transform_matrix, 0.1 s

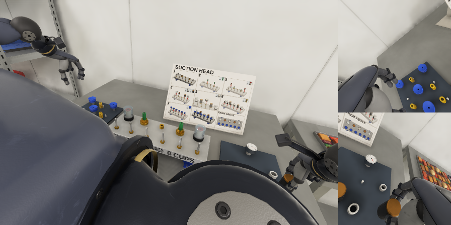R 394 -488 98, 0 0 -100, 93 -36 0, 31, tips 15 24 124, 23 70 125, 6 69 125, -10 42 56, -22 42 51. L 505 379 207, 0 0 -100, -100 2 0, 54, tips 15 -12 124, 24 -82 125, 6 -81 125, -10 -40 66, -22 -39 59. Base. Camera 20 -189 489, 81 21 -55, 30 -95 8
right matrix: 0.364 0.931 -0.003 0.394 0.931 -0.364 0.002 -0.488 0.001 -0.003 -1.000 0.098; gripper: 0.031; thumb: 0.015 0.024 0.124; index: 0.023 0.070 0.125; middle: 0.006 0.069 0.125; ring: -0.010 0.042 0.056; little: -0.022 0.042 0.051
left matrix: -0.017 -1.000 -0.003 0.505 -1.000 0.017 0.002 0.379 -0.002 0.003 -1.000 0.207; gripper: 0.054; thumb: 0.015 -0.012 0.124; index: 0.024 -0.082 0.125; middle: 0.006 -0.081 0.125; ring: -0.010 -0.040 0.066; little: -0.022 -0.039 0.059
base: 0.000 0.000 0.000

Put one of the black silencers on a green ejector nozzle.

right matrix: 0.364 0.931 -0.003 0.395 0.931 -0.364 0.002 -0.489 0.001 -0.003 -1.000 0.098; gripper: 0.016; thumb: 0.016 0.040 0.120; index: 0.022 0.061 0.123; middle: 0.006 0.061 0.122; ring: -0.010 0.043 0.056; little: -0.021 0.042 0.051
left ring: -0.010 -0.040 0.065
